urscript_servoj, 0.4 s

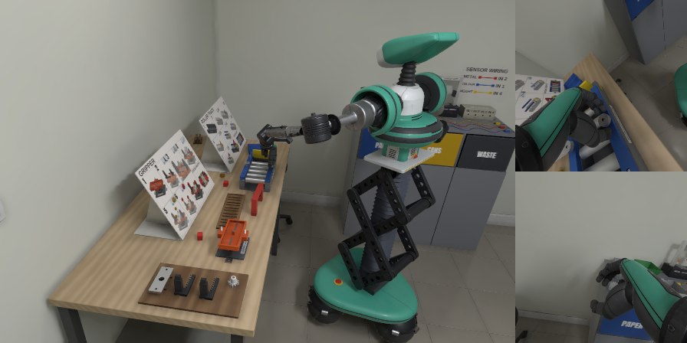R joints -11 39 9 134 -9 -76 85, 461 -399 1046, 61 -6 -79, 41 -82 38, 36, tips 15 21 124, 24 73 125, 6 73 125, -10 40 66, -21 39 60. L joints 15 90 -34 103 117 -43 -59, 403 378 922, 0 1 -100, -60 80 1, 33, tips 15 -23 124, 23 -70 125, 7 -71 125, -10 -41 59, -22 -40 54. Torso joints 333. Base. Camera -690 1448 1686, 66 -59 -47, -66 -75 3
servoj([-0.1855, 0.6846, 0.1541, 2.3392, -0.1618, -1.3231, 1.4804]) # right
rq_move(159) # right
set_thumb([0.015, 0.021, 0.124]) # right
set_index([0.024, 0.073, 0.125]) # right
set_middle([0.006, 0.073, 0.125]) # right
set_ring([-0.010, 0.040, 0.066]) # right
set_little([-0.021, 0.039, 0.060]) # right
servoj([0.2562, 1.5643, -0.6021, 1.7938, 2.0485, -0.7527, -1.0271]) # left
rq_move(168) # left
set_thumb([0.015, -0.023, 0.124]) # left
set_index([0.023, -0.070, 0.125]) # left
set_middle([0.007, -0.071, 0.125]) # left
set_ring([-0.010, -0.041, 0.059]) # left
set_little([-0.022, -0.040, 0.054]) # left
set_torso([0.333])
set_base([0.000, 0.000, 0.0000])

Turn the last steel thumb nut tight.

servoj([-0.1798, 0.6877, 0.1587, 2.3455, -0.1544, -1.3323, 1.4755]) # right
rq_move(158) # right
set_middle([0.006, 0.072, 0.125]) # right
servoj([0.1514, 1.7507, -0.6321, 2.0171, 1.5175, -0.3706, -0.0243]) # left
rq_move(167) # left
set_thumb([0.016, -0.022, 0.124]) # left
set_ring([-0.010, -0.041, 0.064]) # left
set_little([-0.022, -0.040, 0.058]) # left
set_torso([0.329])
set_base([0.000, 0.000, 0.0002])
